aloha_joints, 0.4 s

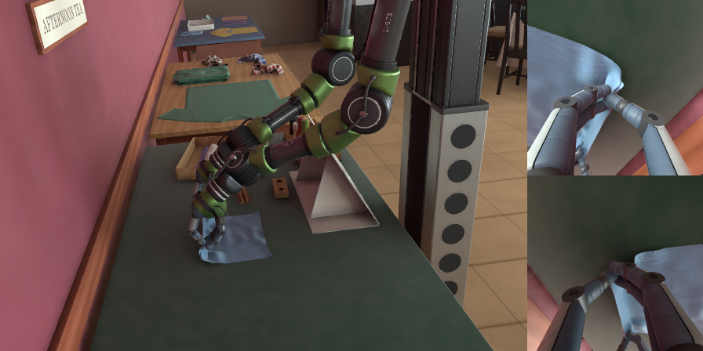R joints -18 0 67 -52 -20 -112, 533 -106 44, 27 7 -96, -96 10 -27, 0, tips 0 -4 145, 12 0 145, -12 5 147. L joints -24 4 63 -60 -32 -93, 543 74 47, 28 -7 -96, 92 30 24, 0, tips 0 -3 143, 12 -14 147, -12 -15 144. Torso joints 840. Base. Camera 454 1189 743, -7 -90 -42, -99 11 -7
[-0.427, 0.078, 1.095, -1.040, -0.561, -1.620, 0.00, 0.000, -0.003, 0.143, 0.012, -0.014, 0.147, -0.012, -0.015, 0.144, -0.320, 0.004, 1.168, -0.900, -0.355, -1.962, 0.00, 0.000, -0.004, 0.145, 0.012, 0.000, 0.145, -0.012, 0.005, 0.147, 0.840, 0.000, 0.000, 0.000]

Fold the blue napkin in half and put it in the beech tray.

[-0.436, 0.081, 1.063, -1.019, -0.567, -1.629, 0.00, 0.000, -0.015, 0.135, 0.012, 0.002, 0.140, -0.012, -0.008, 0.142, -0.322, 0.004, 1.143, -0.860, -0.358, -1.990, 0.00, 0.000, 0.016, 0.134, 0.012, -0.011, 0.139, -0.012, -0.011, 0.139, 0.840, 0.000, 0.000, 0.000]
